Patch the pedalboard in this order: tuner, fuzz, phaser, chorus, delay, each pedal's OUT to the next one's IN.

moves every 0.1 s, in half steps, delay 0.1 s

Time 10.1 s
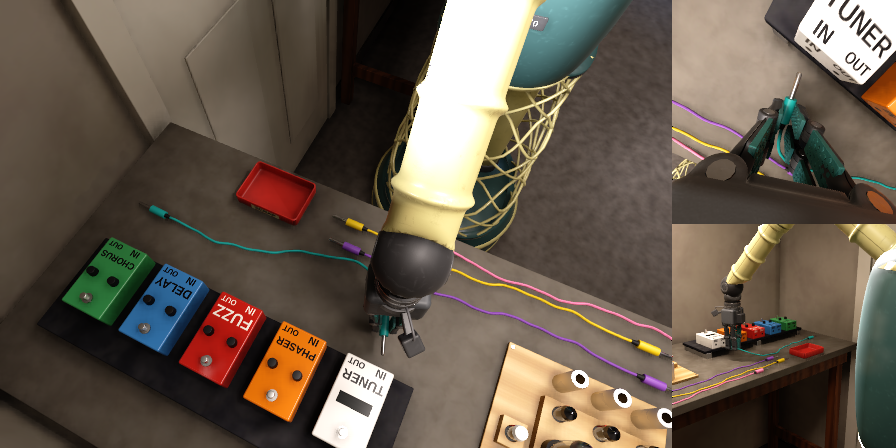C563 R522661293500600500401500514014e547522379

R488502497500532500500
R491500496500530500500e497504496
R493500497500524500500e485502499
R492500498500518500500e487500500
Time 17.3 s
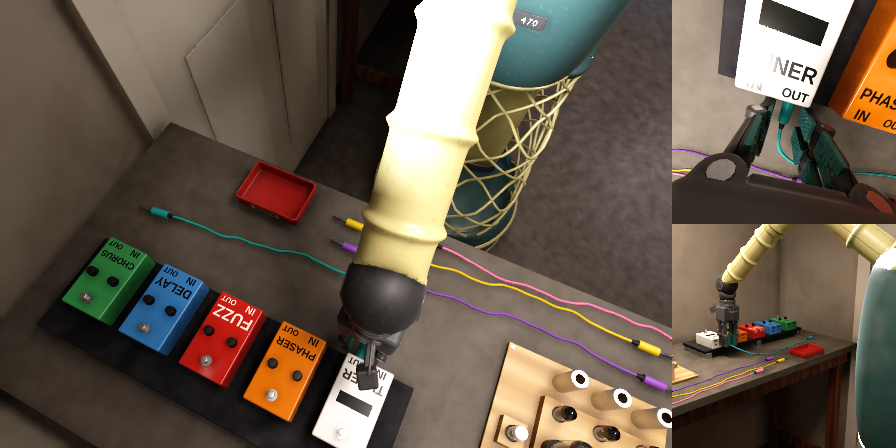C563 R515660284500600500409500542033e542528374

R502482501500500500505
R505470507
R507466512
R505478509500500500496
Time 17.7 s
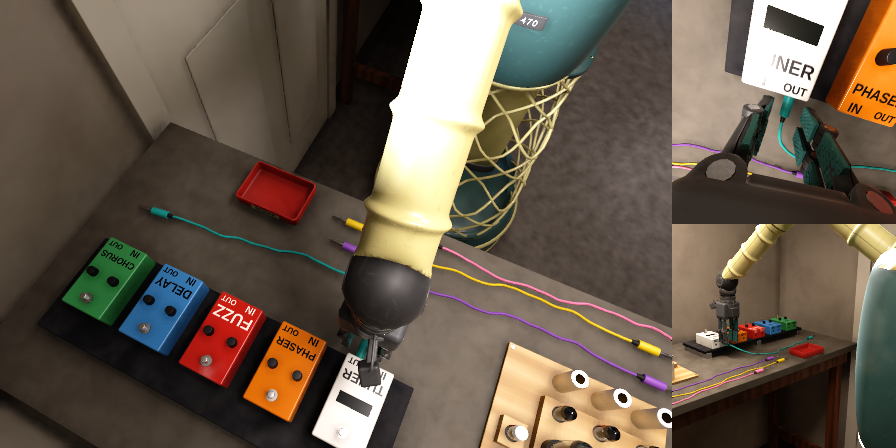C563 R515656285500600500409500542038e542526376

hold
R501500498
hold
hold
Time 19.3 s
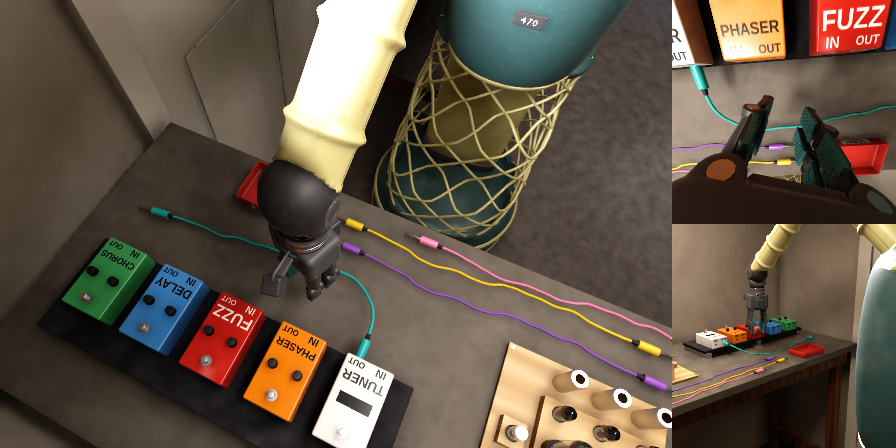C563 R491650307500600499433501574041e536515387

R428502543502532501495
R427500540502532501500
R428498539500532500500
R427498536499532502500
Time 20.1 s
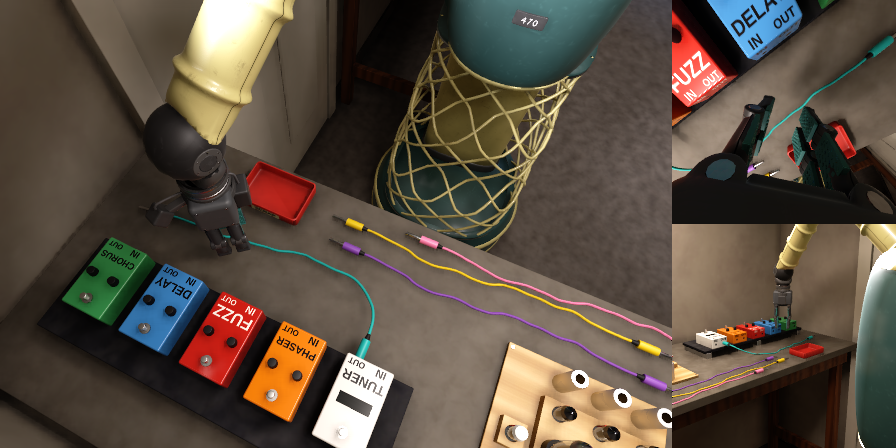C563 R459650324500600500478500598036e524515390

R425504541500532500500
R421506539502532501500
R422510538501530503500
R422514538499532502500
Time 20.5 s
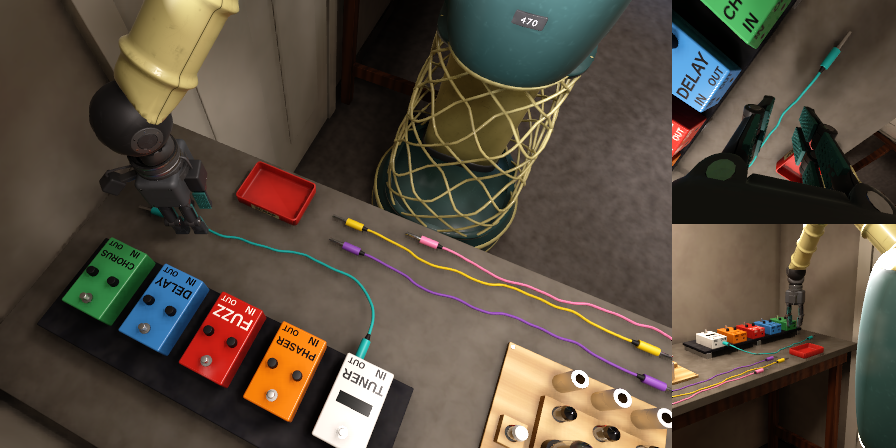C563 R442652333500600500502500600036e516518390

R426516538500532500500
R434518535500532500500
R448526526501532503500
R461536521501530503500
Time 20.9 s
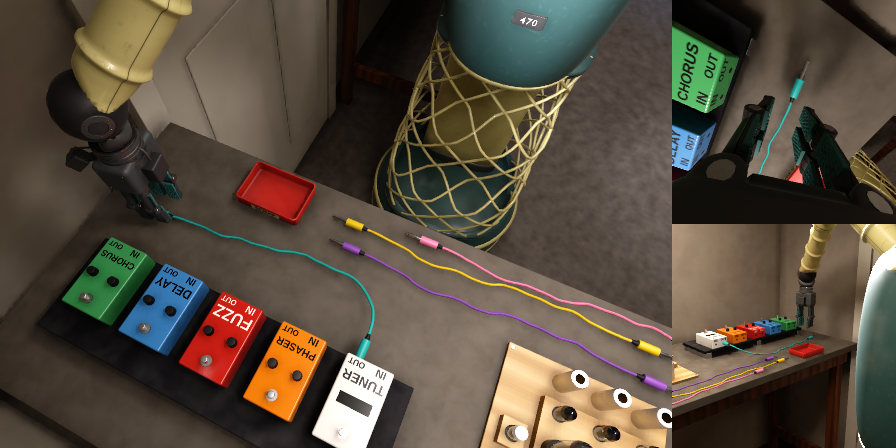C563 R426656341500600500526500596036e507523390

R479540512500522500500
R490536506500512500500
R496522503
R502506501499500502500
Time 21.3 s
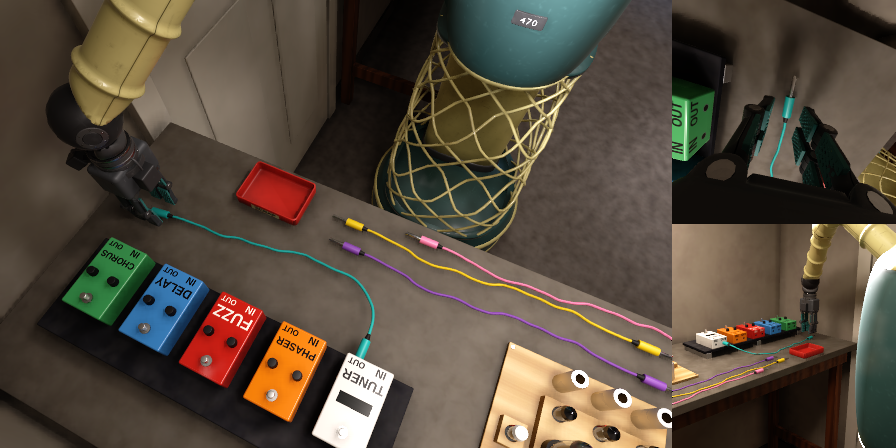C563 R422664343500600500539499592036e503529387

hold
hold
hold
hold
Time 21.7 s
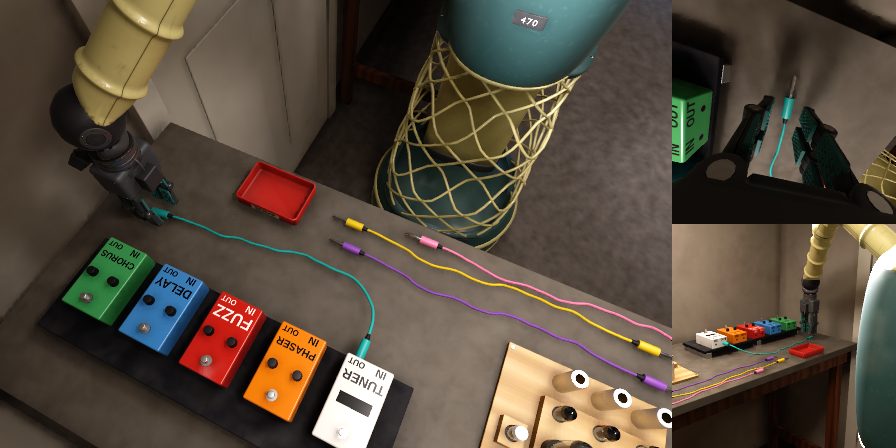C563 R422664343500600500539500592036e503529387

R503500499500498500503
R505504503500494500500
R507508503500490500492
R506510501500490500500
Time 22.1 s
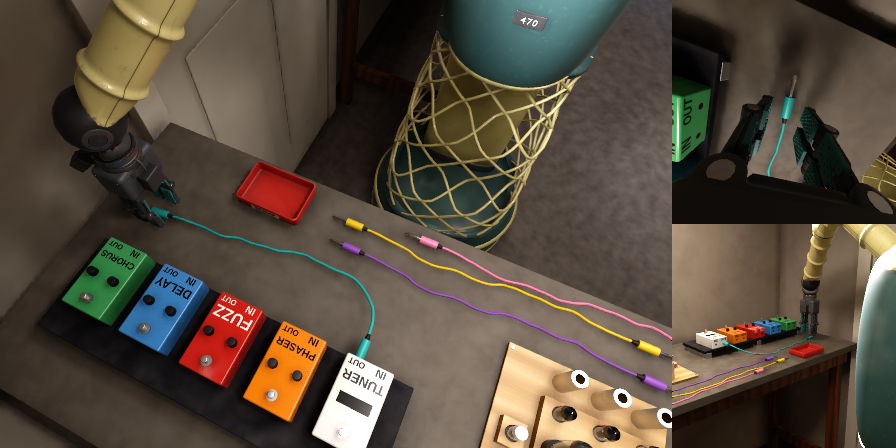C563 R422665343500600500536500593039e502529387

R506510501500492500500
R505510503500494500500
R505510503500494500500
R504510502500496500500
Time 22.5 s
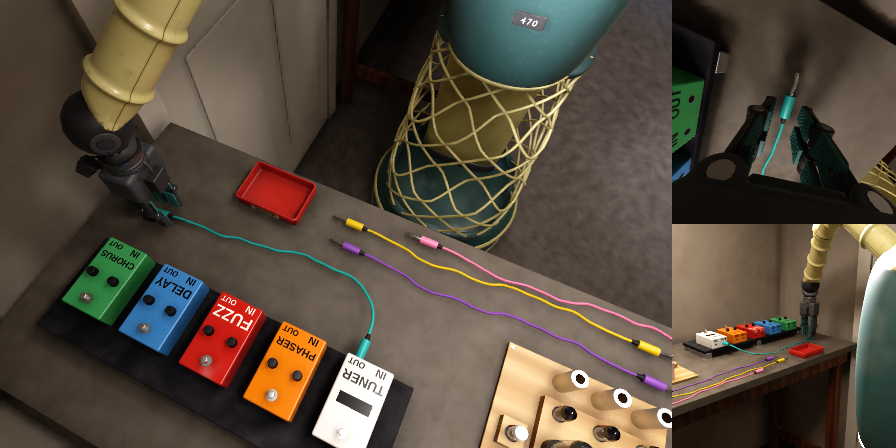C563 R423667344500600500531500595031e502529387

R500510500500498500500
R500510500500498500503
R500510500
R502510501500500500497
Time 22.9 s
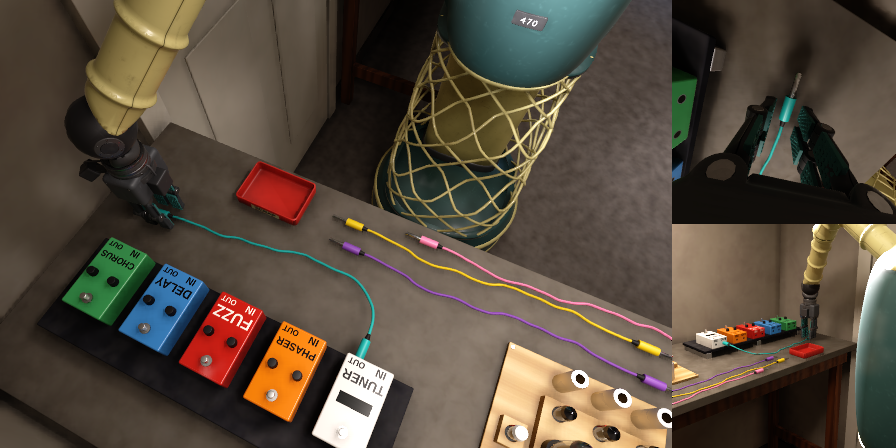C563 R424670344500600500529500596034e500530387

R502510501
R502508501
hold
hold
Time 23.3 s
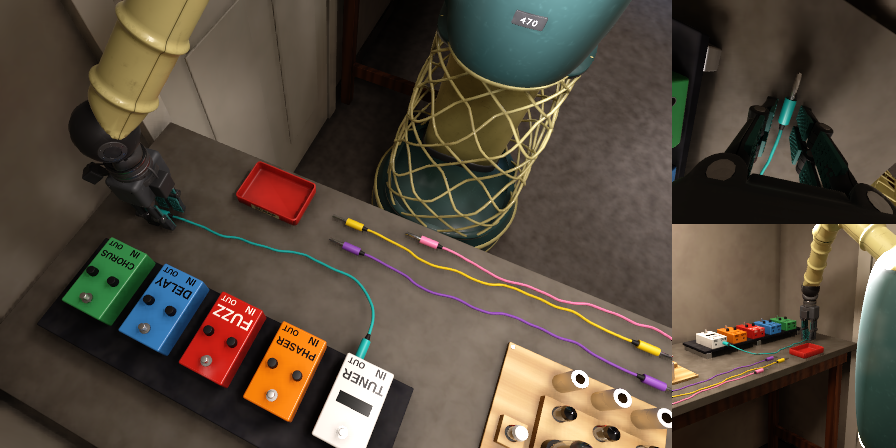C563 R424672344500600500529500596028e500532387

R500500500500500500496
hold
hold
R503498499
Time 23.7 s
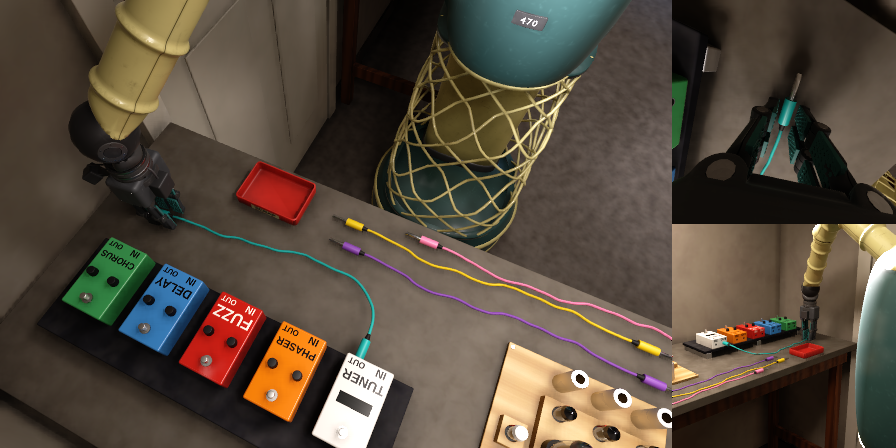C563 R423672344500600500529500596024e499532387

hold
hold
hold
R500500500500500500476
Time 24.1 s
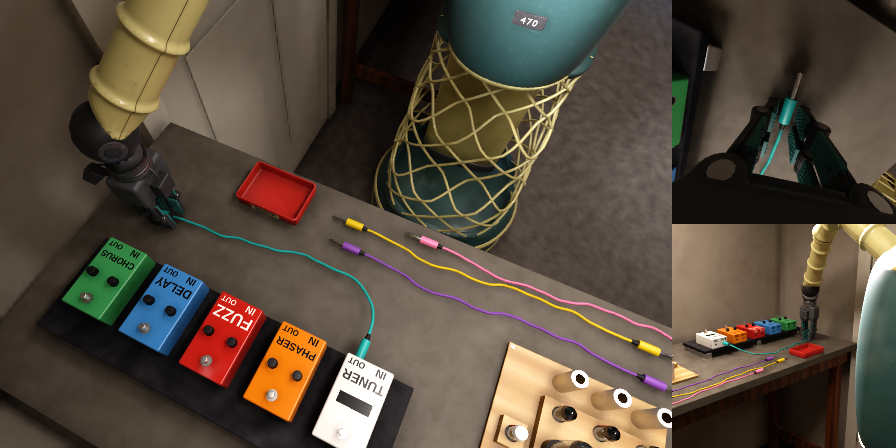C563 R424672344500600500529500596024e500532387

hold
hold
hold
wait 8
R501490498500492500500
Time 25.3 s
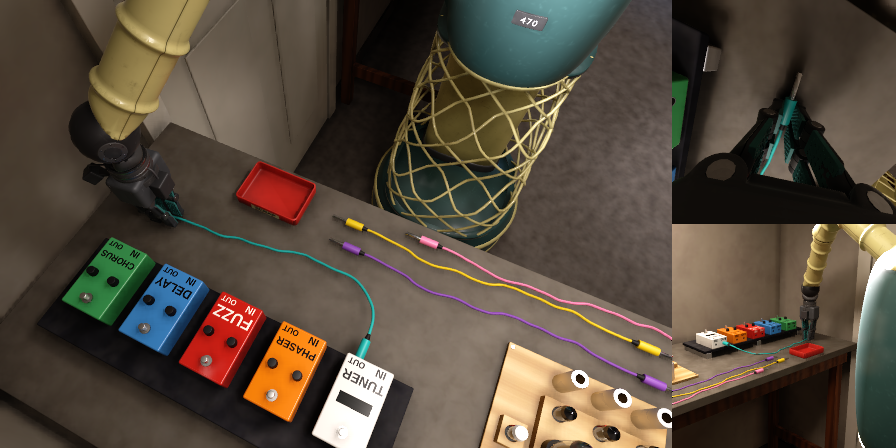C563 R424672344500600500529500596013e499532387

R502482496500484500500
R503474495500474500500
R503472495500468500500
R503476493500466500500
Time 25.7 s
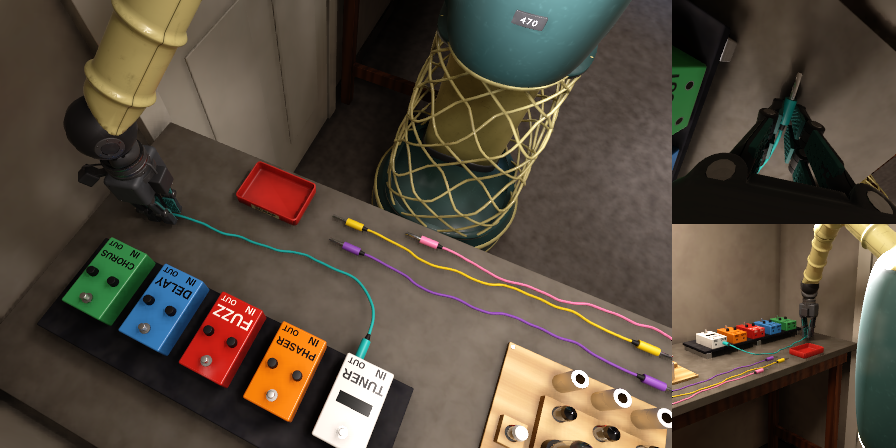C563 R424668343500600500514500599013e499530389

R505484489500466500500
R508488488500466500500
R507488490500466500500
R509488491500466500500
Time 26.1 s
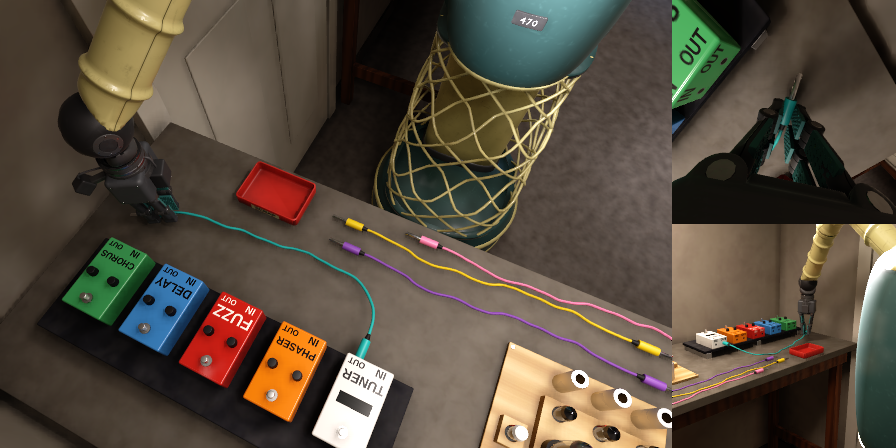C563 R425665341500600500488500599013e498527392

R511490490500466500500
R511492490500466500500
R513494491500466500500
R512492493500464500500
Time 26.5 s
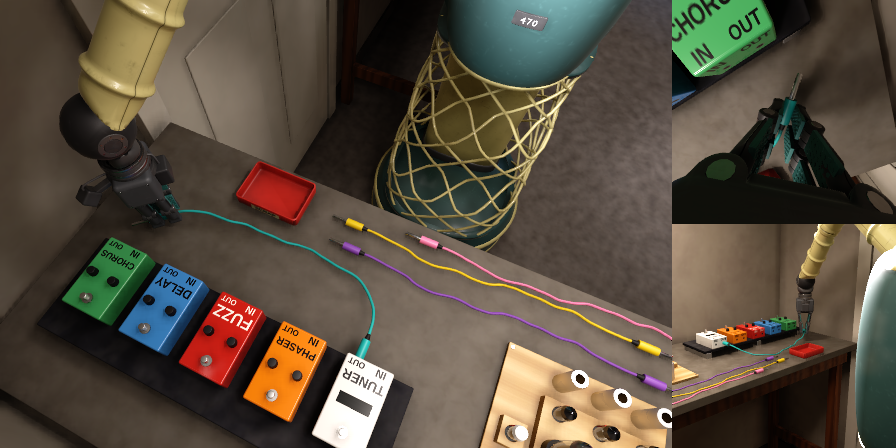C563 R427663339500600500463500593013e496525395

R513490491498464499500
R514492489498466499500e497494507
R514496489500466500500
R518498486500466500500
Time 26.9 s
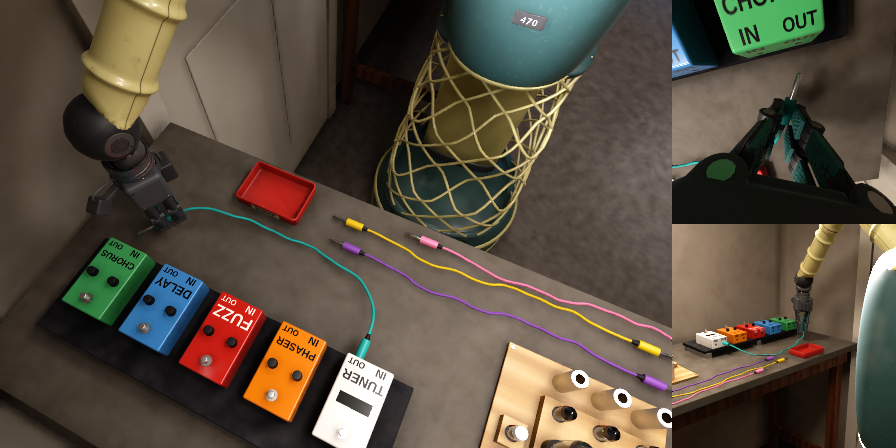C563 R430661337500600499439501580013e494523398

R517496488500466500500
R516496490500466500500
R518496486500466500500
R520496485500466500500
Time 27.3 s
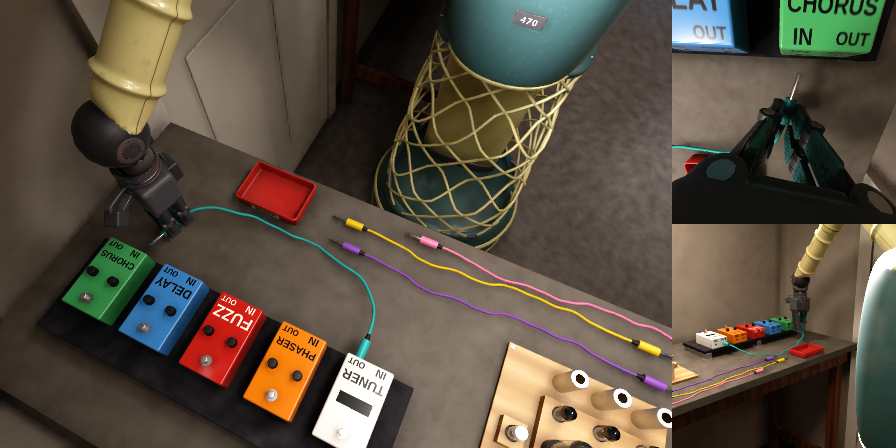C563 R433661334500600500421500561013e493522399

R523496484500466500500
R522496486500466500500
R525496485500466500500
R526498484500466500500
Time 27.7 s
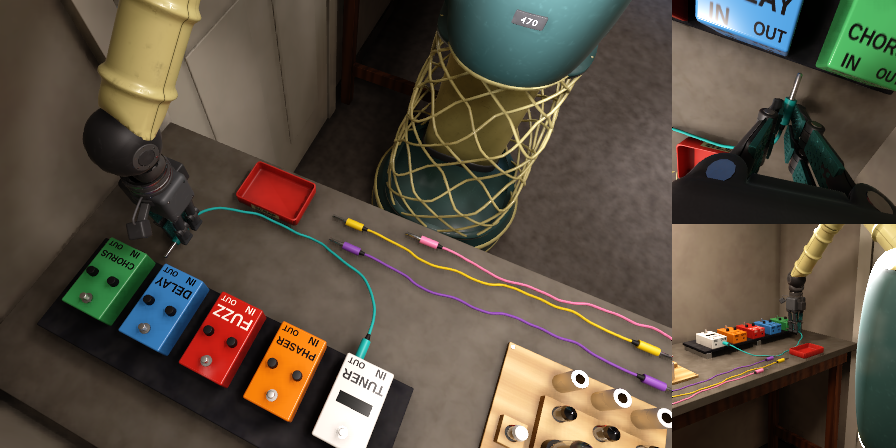C563 R438660331500600500409500541013e492522401

R527498482498466499500
R527500480500466500500
R530502479500466500500
R535504479500466500500
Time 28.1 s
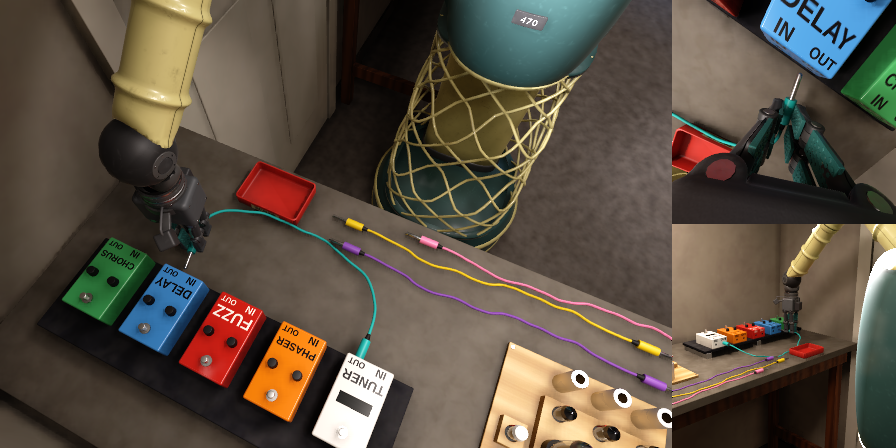C563 R444660327500600500401500513013e491522402

R541502480500466500500
R546500478500468500500
R552500474498472499500
R557500474
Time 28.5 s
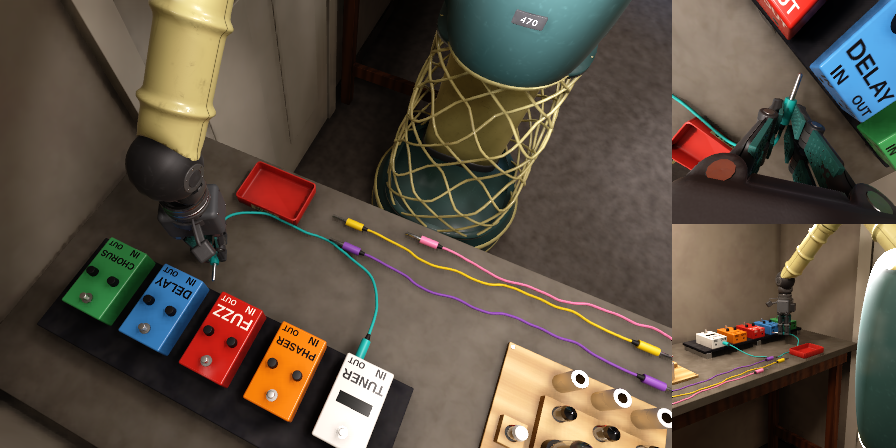C563 R453661322500600500401500488013e492522401

R556500476500500500500
R554500480500516500500
R549502481500528500500
R542502487500534500500
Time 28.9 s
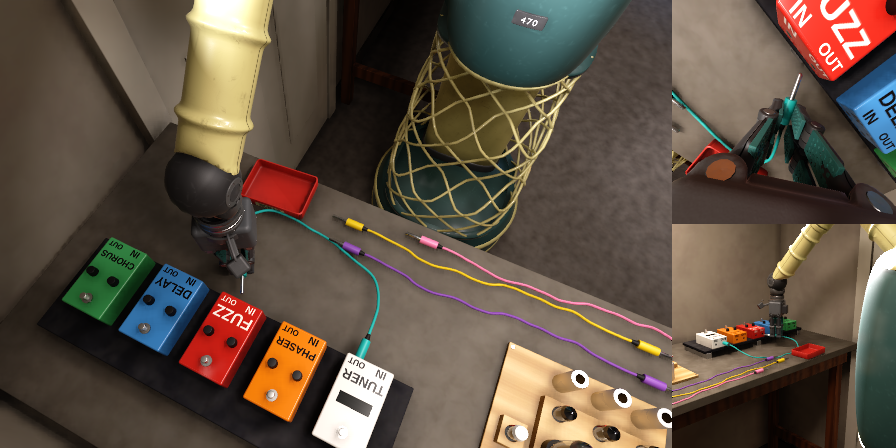C563 R465661317500600500400500492013e499521397

R537502489500536500500
R535500488500534500500
R534500485501534498500
R530500484500534500500
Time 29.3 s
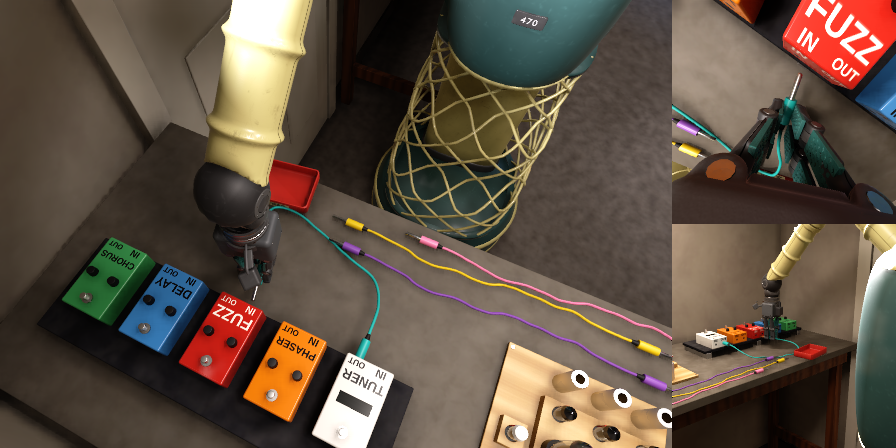C563 R473662314500600500402500518013e509520392

R527500482500534500500
R519500485500526500500
R510498489500518500500
hold
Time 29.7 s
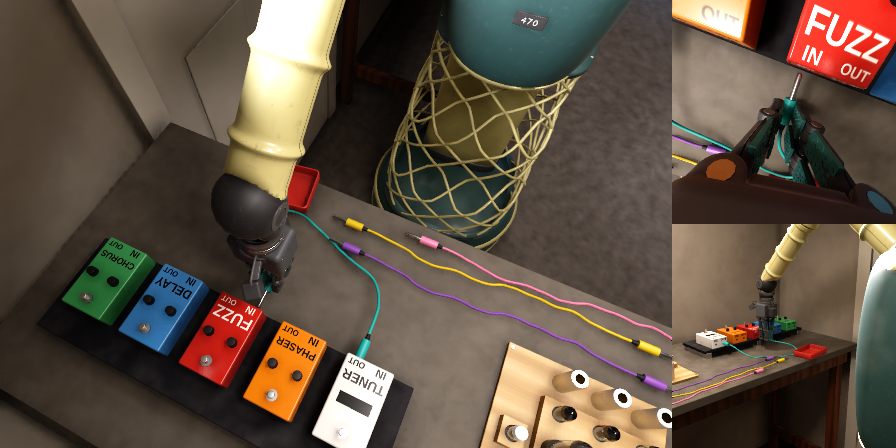C563 R478662310500600500408500539013e517520387

hold
hold
hold
R502500501500502500500
hold
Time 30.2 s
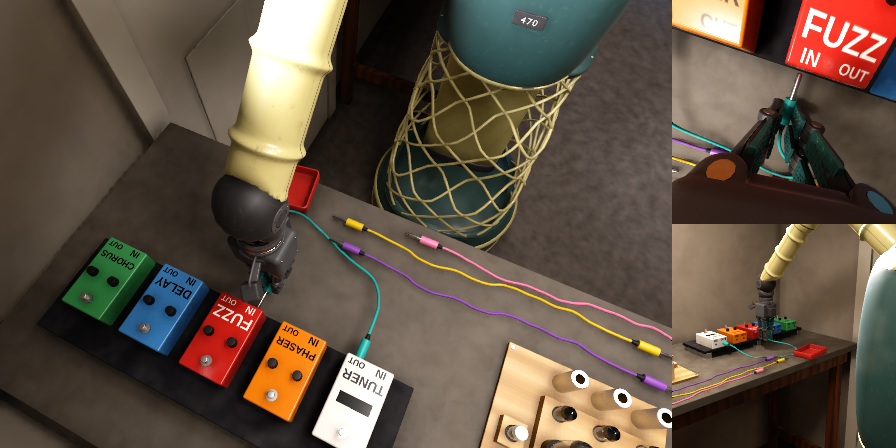C563 R478662310500600500409500542013e518521387

hold
R500498500
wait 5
R501498498
R497496496
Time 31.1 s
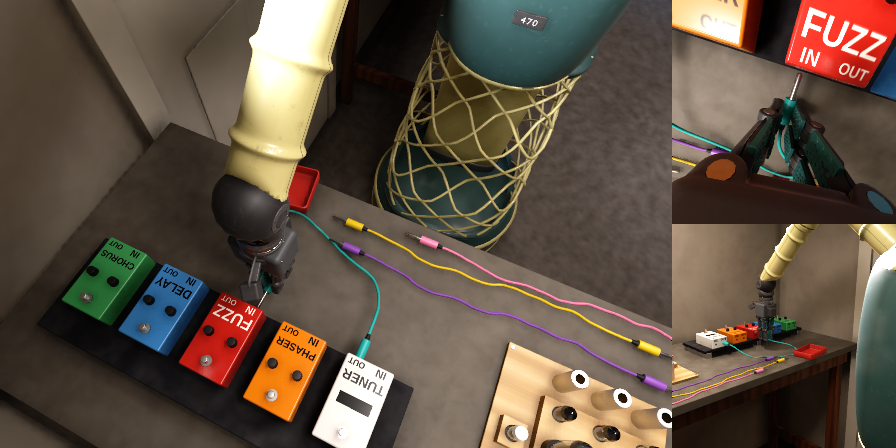C563 R478662310500600500409500542013e518521387

R497496496
R499498497
R499498497
R499500497
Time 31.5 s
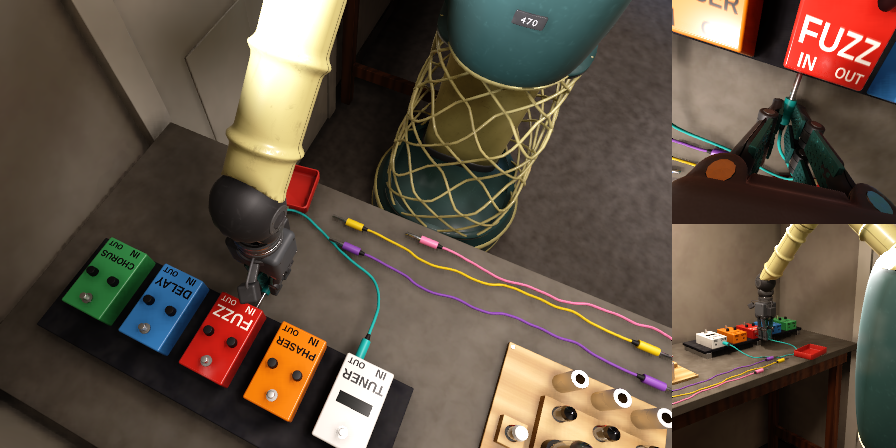C563 R477661309500600500409500542013e518521387

R499500497
R498500495
R496500494
R495500493
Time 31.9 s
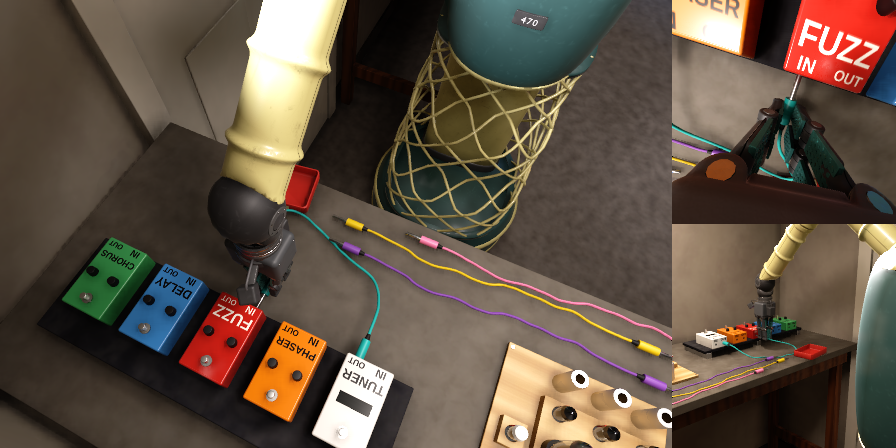C563 R477661309500600500409500542013e517521386

R500500500
R502502505
hold
hold
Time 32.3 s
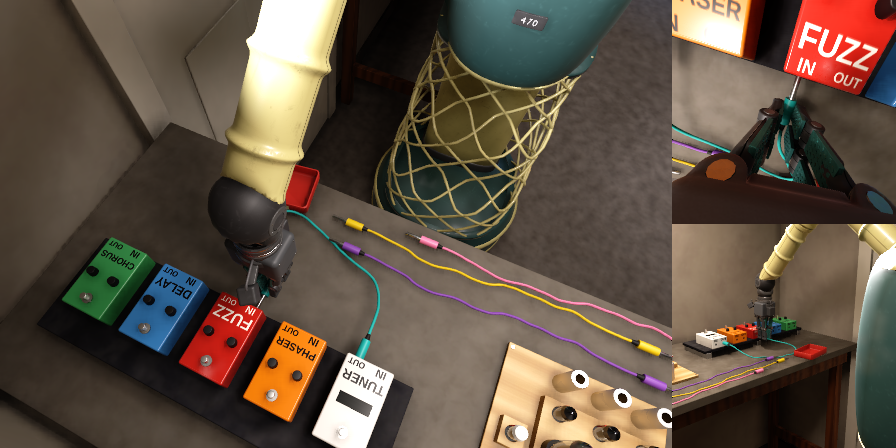C563 R477661309500600499409500542013e518521387

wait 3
R499500497
hold
R497500496
hold
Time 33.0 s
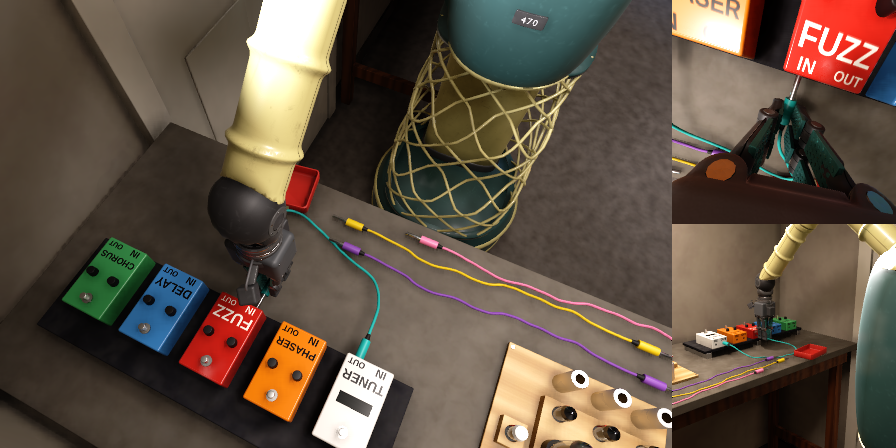C563 R477661309500600500409500542013e518521386

hold
hold
R499502497
hold
hold
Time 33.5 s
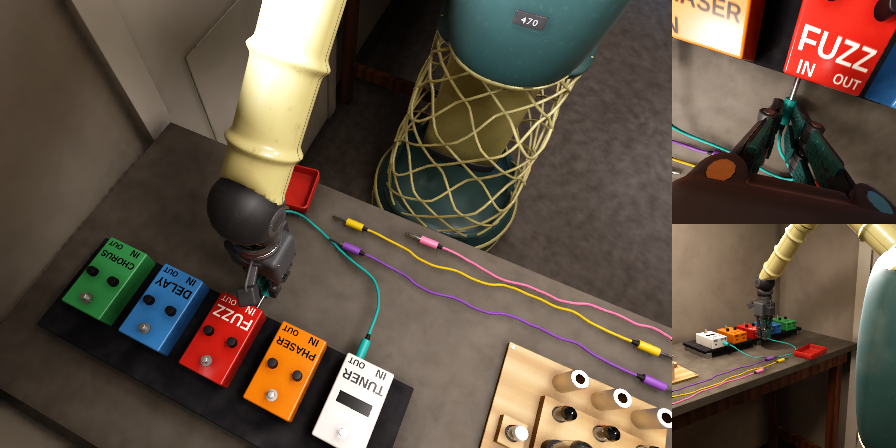C563 R477661308500600499409500542013e517521386

R498500499
R496500498
hold
R498502499
R498502499
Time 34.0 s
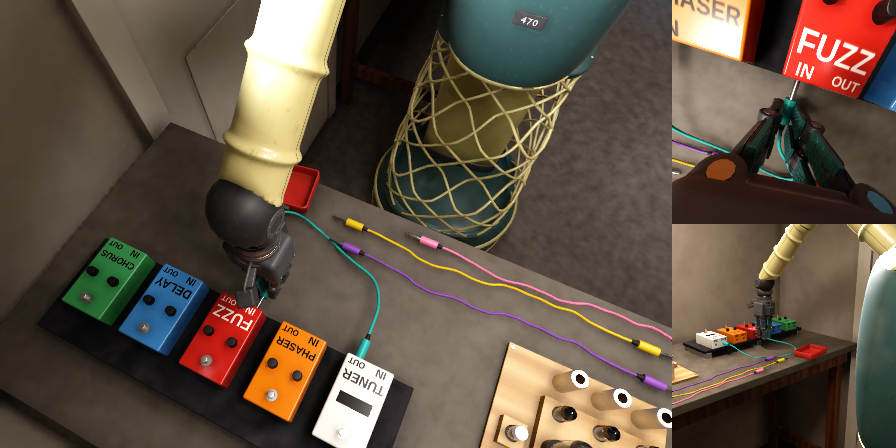C563 R477661308500600499409500542013e517522386

hold
R499502497
hold
R498500499
R498500499
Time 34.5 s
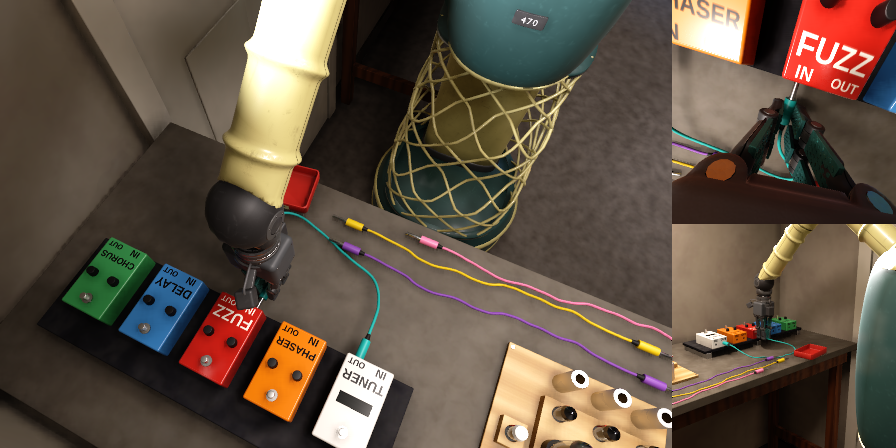C563 R477661307500600499409500542013e517522386

hold
R498502499
R497502496
hold
hold
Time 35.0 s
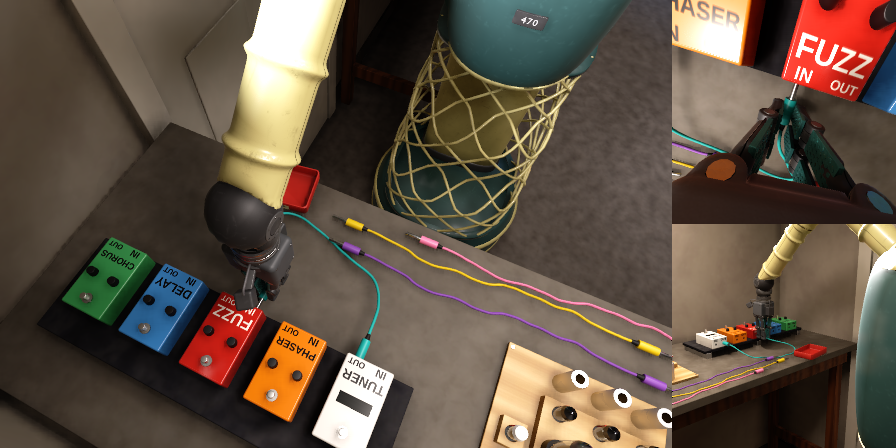C563 R477661307500600499409500542013e517522386

hold
hold
R497502496
hold
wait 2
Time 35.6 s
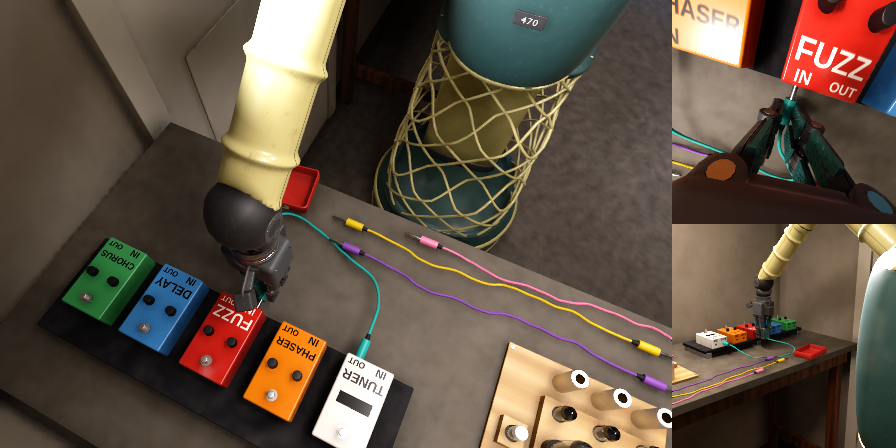C563 R476661307500600499409500542013e517522385

hold
R497500496
R498498495
R498498495500500500500
R498500495498500499500
R498500495
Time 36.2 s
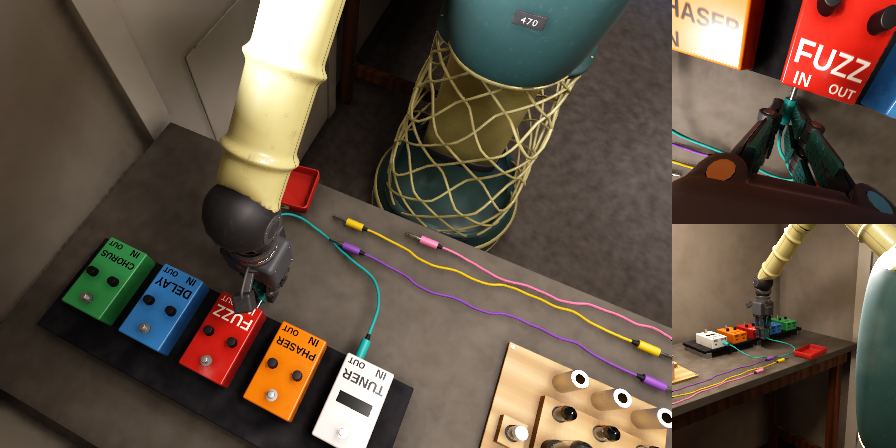C563 R476661306500600500409500542013e517523385

R498498495
R498498495
R498498495500500500500
R498498495
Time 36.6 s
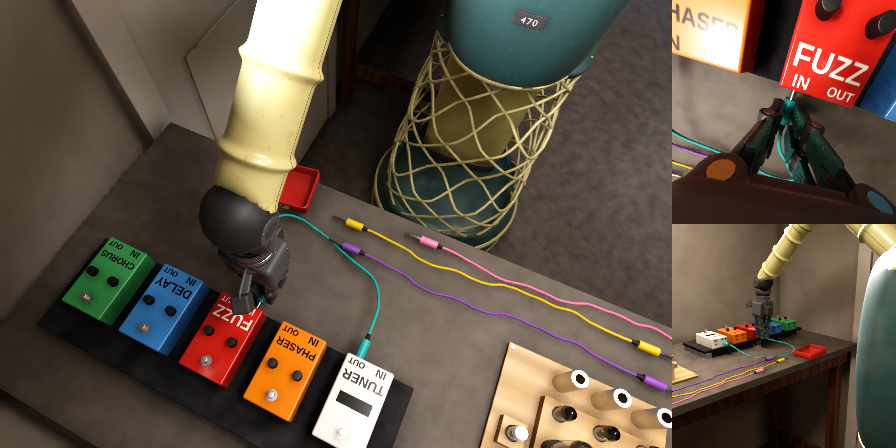C563 R476661305501600499409501542013e516523385

R499498493502500501500
R499498493
R499500493501500498500
R497500492501500498500
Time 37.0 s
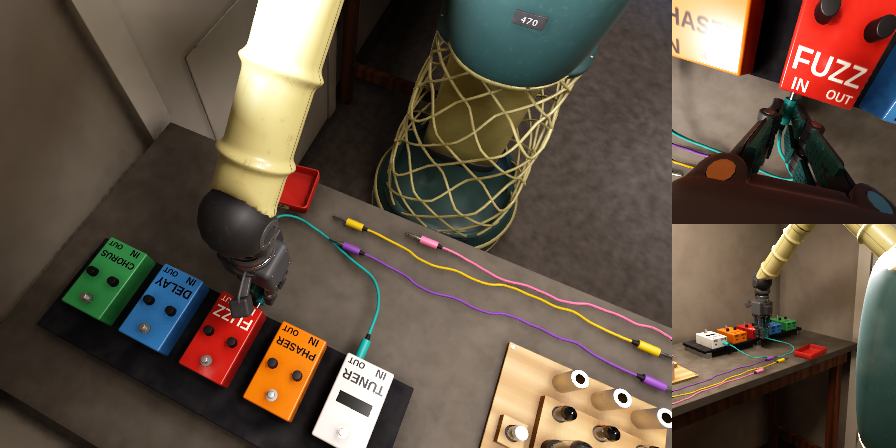C563 R476661305501600501409500542013e516524384

hold
R497500492502502501500
R495500491
R495500491
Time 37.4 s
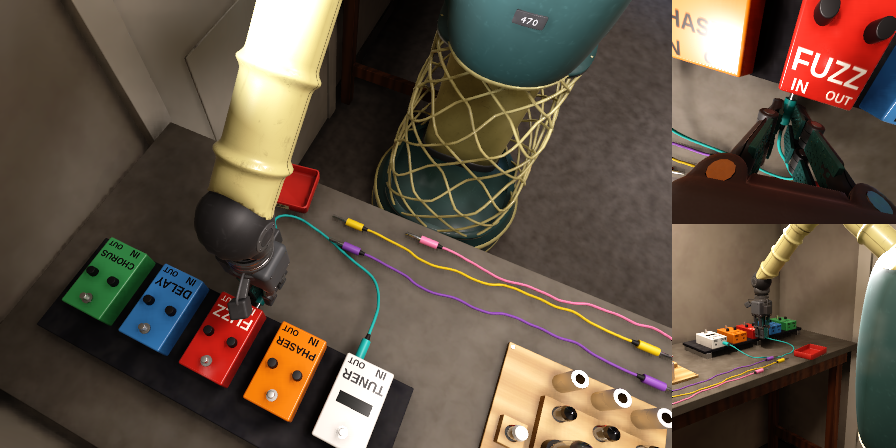C563 R476660305502600502409501542013e516525384

R495500491
R496500489500500500500
hold
R501502498
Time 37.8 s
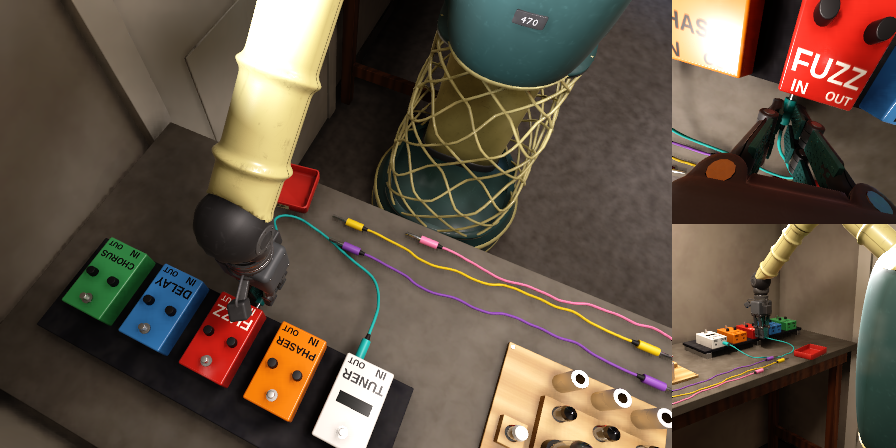C563 R476660305502600504409501542013e516525384

hold
R500500500
hold
hold
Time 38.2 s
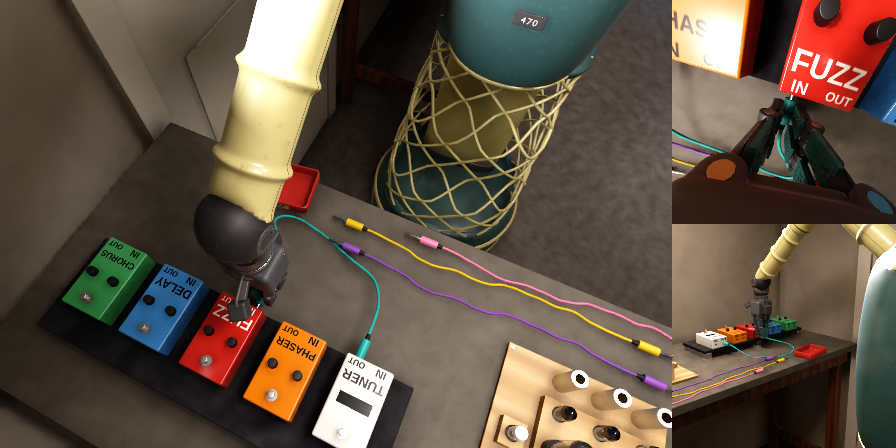C563 R476660305502600503409500542013e516525384

R501500498
R500500496
R498500495497500501500
R497500492
R496500489496500503500
R494502486
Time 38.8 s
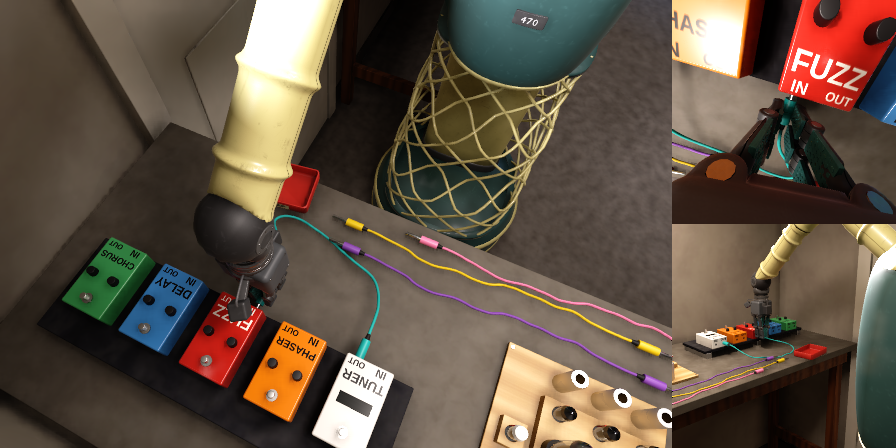C563 R476661304502600503409501542013e516525384

R494502486
R494502488497500501500
R495502491
R496500489
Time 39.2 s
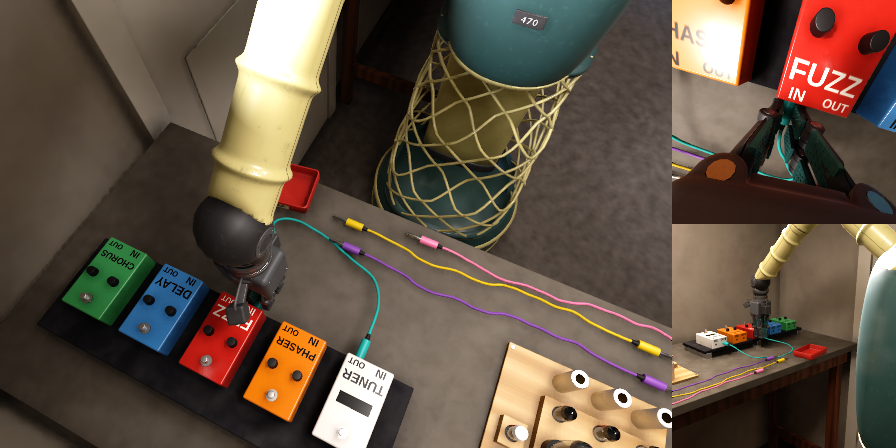C563 R475661303501600501409500542013e516525383

R494500488
hold
R495500491
hold
R494502488
